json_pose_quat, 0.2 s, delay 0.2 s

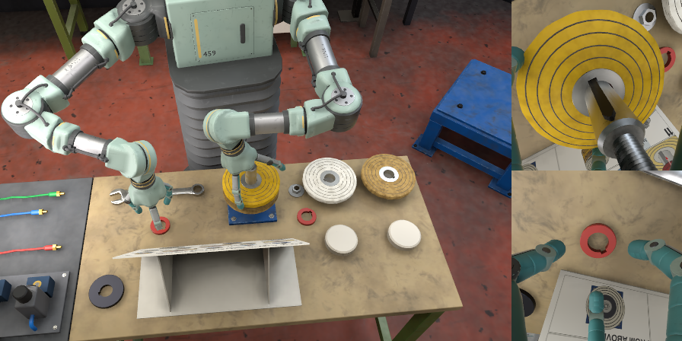R 421 -265 882, 0 0 -100, 35 94 0, 72, tips 0 -44 147, 38 22 146, -38 22 146. L 397 4 929, 0 25 -97, 1 97 25, 142, tips 0 95 140, 73 -39 145, -74 -39 145. Base. Camera 1101 -131 1936, -58 13 -80, 21 98 0
{"right": {"position": [0.421, -0.265, 0.882], "rotation": [0.003, -0.179, -0.984, -0.002], "gripper": 0.072, "thumb": [0.000, -0.044, 0.147], "index": [0.038, 0.022, 0.146], "middle": [-0.038, 0.022, 0.146]}, "left": {"position": [0.397, 0.004, 0.929], "rotation": [0.003, -0.006, -0.992, -0.128], "gripper": 0.142, "thumb": [0.000, 0.095, 0.140], "index": [0.073, -0.039, 0.145], "middle": [-0.074, -0.039, 0.145]}, "base": [0.000, 0.000, 0.000]}

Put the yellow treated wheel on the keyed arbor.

{"right": {"position": [0.421, -0.264, 0.883], "rotation": [0.003, -0.179, -0.984, -0.001], "thumb": [0.000, -0.045, 0.147], "index": [0.038, 0.022, 0.147], "middle": [-0.039, 0.022, 0.146]}, "left": {"position": [0.397, 0.007, 0.927], "rotation": [0.002, -0.006, -0.991, -0.131], "thumb": [0.000, 0.098, 0.138], "index": [0.075, -0.040, 0.145], "middle": [-0.076, -0.040, 0.144]}}
